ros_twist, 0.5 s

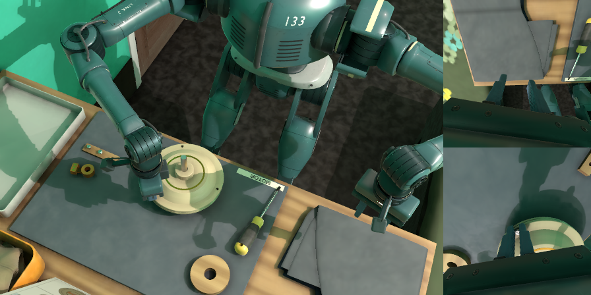R 493 -117 70, 0 -1 -100, -76 -64 1, 10. L 401 363 191, 0 0 -100, -26 -97 0, 40. Base. Camera 938 228 1104, -51 -20 -83, -42 91 4

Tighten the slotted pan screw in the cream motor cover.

right_twist: {linear: {x: 0.004, y: 0.006, z: 0.000}, angular: {x: 0.01, y: -0.01, z: 1.28}}
right_gripper: {position: 0.014}
left_twist: {linear: {x: 0.000, y: 0.000, z: 0.000}, angular: {x: 0.00, y: 0.00, z: 0.00}}
left_gripper: {position: 0.040}
cmd_vel: {linear: {x: 0.000, y: 0.000}, angular: {z: 0.000}}
